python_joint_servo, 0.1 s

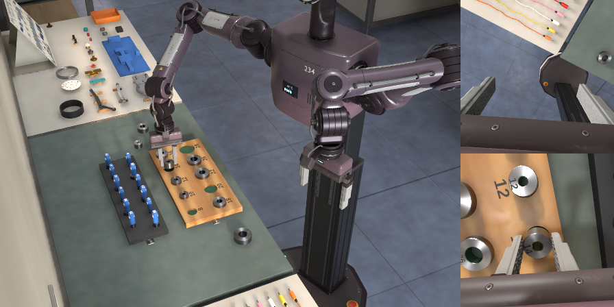R joints 52 89 -85 108 -50 -4 45, 347 -404 34, 9 15 -98, 87 -50 0, 37. L joints 162 47 -147 108 -84 41 129, 428 321 401, 0 0 -100, 0 -100 0, 110. Torso joints 879. Base. Camera 1320 921 1350, -55 -56 -62, -71 70 -1
right.servo_j([0.903, 1.558, -1.491, 1.890, -0.876, -0.062, 0.784])
right.gripper.move(0.037)
left.servo_j([2.824, 0.823, -2.558, 1.879, -1.466, 0.710, 2.259])
left.gripper.move(0.110)
torso.move(0.879)
base.move(0.000, 0.000, 0.000)

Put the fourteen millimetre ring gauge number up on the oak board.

right.servo_j([0.890, 1.544, -1.499, 1.870, -0.856, -0.063, 0.774])
right.gripper.move(0.027)
